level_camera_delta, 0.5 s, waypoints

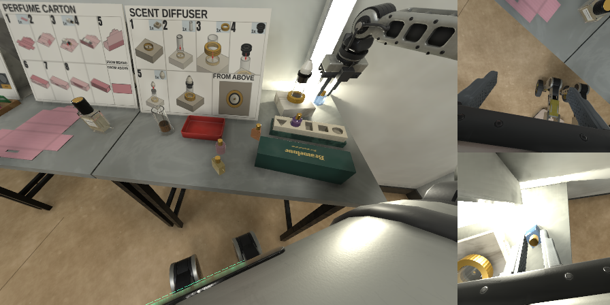R 345 296 516, 0 98 21, 100 0 -3, 22. L -479 91 167, 0 100 0, 94 0 34, 110. Base. Head -20 52. Camera 346, 0 78 62, 100 0 0

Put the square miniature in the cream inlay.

R500499500499501500487 L501500500 B500500500 E501500
